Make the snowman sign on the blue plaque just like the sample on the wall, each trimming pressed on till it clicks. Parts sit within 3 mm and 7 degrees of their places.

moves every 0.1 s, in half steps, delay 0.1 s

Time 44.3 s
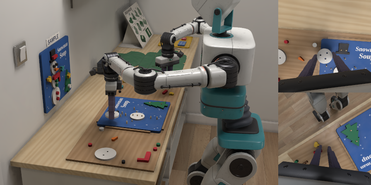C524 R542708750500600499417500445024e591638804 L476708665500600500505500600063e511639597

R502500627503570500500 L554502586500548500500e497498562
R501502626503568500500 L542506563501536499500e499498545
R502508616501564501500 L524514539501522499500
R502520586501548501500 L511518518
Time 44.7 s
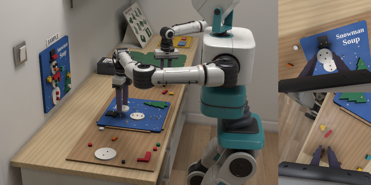C524 R542709777500600499400500495024e610636806 L486709681500600500536500593063e510639609

R501526552503530500500 L503514506
R500520524 L500510500501500501500
R499508507
R500502500500500500500
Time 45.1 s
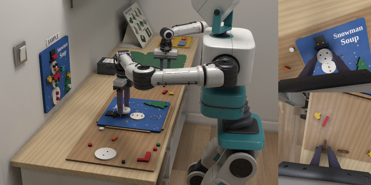C524 R542713788500600500401500514024e615637806 L487712683500600500538500592063e510641611

hold
hold
R500518497 L499506499
R500534497 L500512500
R499536499 L500512500
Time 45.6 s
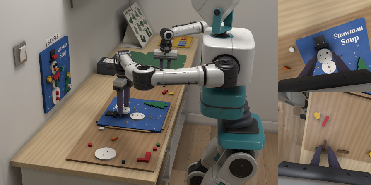C524 R542715787500600500401500514024e614637806 L487712683500600500538500592063e510642611

R497528500 L500510500
R500518500 L500512500
R500510500 L500512500
hold
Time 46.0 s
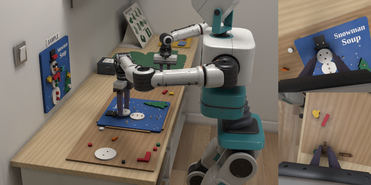C524 R542721787500600500401500514024e613638806 L487715682500600500538500593063e510643611

R500502500
L500500500
hold
L500502500
L500508500
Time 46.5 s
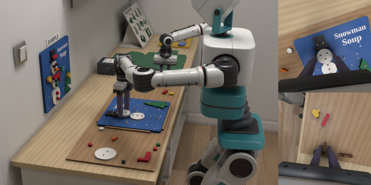C524 R542722787500600500401500514024e613638806 L487716683500600500538500592063e510643611

L500514500
L500514500
R500500500500500500486 L500508500500500500514
L500504500500500500505
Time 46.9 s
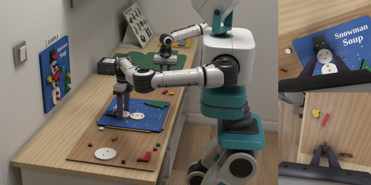C524 R542722787500600500401500514024e613638806 L487718683500600500538500593063e510645611

hold
hold
hold
hold
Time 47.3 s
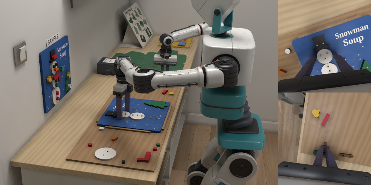C524 R542722787500600500401500514012e613638806 L487719683500600500538500593076e510645611

R500498500 L500498500
R500484500 L500480500
R500468497 L500458497
R495454485500498500500 L498450485500498500500
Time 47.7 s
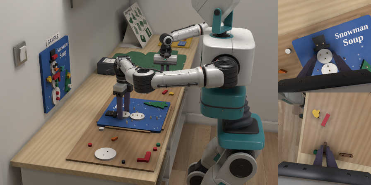C524 R542720787500600500401500514012e613638806 L487717683500600500538500592068e510644611

R485448467500494500500 L493456466500494500534
R469456436500488500500e451494503 L486474433499486499500e499484442
R457470408500484500500 L479492405499480499500e507488416
R449484396501482499500 L477502389500476500500e513494403
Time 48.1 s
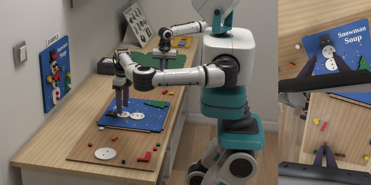C524 R539710779500600500400500510012e609637806 L486708675500600500533500594068e510640603

R449496390500482497500 L477502383500476500500e522500400
R448500389500482500500 L476500385499476499500e528498406
R449502387499482501500 L476500385499476499500e532496412
R448500389499482501500 L476500385499476499500
